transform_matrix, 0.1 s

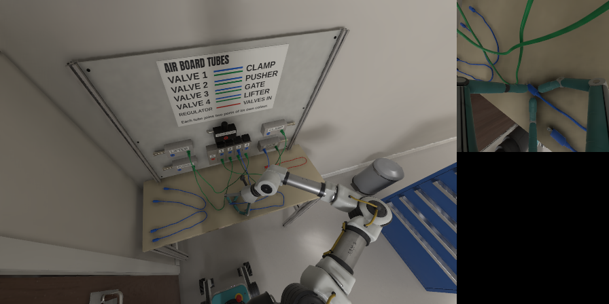R 502 -122 -7, 14 52 -84, -23 -81 -54, 23, tips 0 -18 168, 15 9 168, -15 9 167. Base. Head -16 53. Camera 217 -30 865, 57 -17 -80, -28 -96 0
matrix: 0.962 -0.234 0.144 0.502 -0.274 -0.808 0.521 -0.122 -0.005 -0.540 -0.841 -0.007; gripper: 0.023; thumb: 0.000 -0.018 0.168; index: 0.015 0.009 0.168; middle: -0.015 0.009 0.167
base: 0.000 0.000 0.000
head: -0.287 0.930

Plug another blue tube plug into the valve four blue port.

matrix: 0.961 -0.234 0.144 0.504 -0.275 -0.808 0.521 -0.118 -0.005 -0.541 -0.841 -0.013; middle: -0.016 0.009 0.167
head: -0.288 0.931
